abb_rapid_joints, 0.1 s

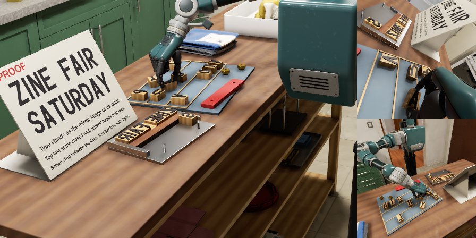R joints 91 57 -105 89 121 -51 -54, 555 -185 35, 0 0 -100, 29 96 0, 23, tips 15 21 124, 15 73 125, 7 44 65, -10 41 58, -21 41 52. Torso joints 668. Base. Camera -291 1236 664, 45 -79 -41, -88 -48 -5
MoveAbsJ [91.2,56.5,-104.5,89.5,120.9,-50.7,-54.4], vmax, fine, tool0;
g_MoveTo 22.6;
Set_thumb [15.1,20.6,124.2];
Set_index [14.8,72.6,125.3];
Set_middle [6.5,43.7,64.6];
Set_ring [-9.7,41.0,57.6];
Set_little [-21.4,41.0,52.1];
Set_torso [667.9];
Set_base [0.0,0.0,0.0];

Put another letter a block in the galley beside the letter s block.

MoveAbsJ [92.5,56.9,-103.9,90.0,120.8,-52.2,-53.3], vmax, fine, tool0;
g_MoveTo 7.5;
Set_thumb [16.0,32.3,122.2];
Set_index [16.2,61.4,123.3];
Set_middle [6.5,44.7,62.8];
Set_ring [-9.7,41.9,55.8];
Set_little [-21.2,41.0,51.9];
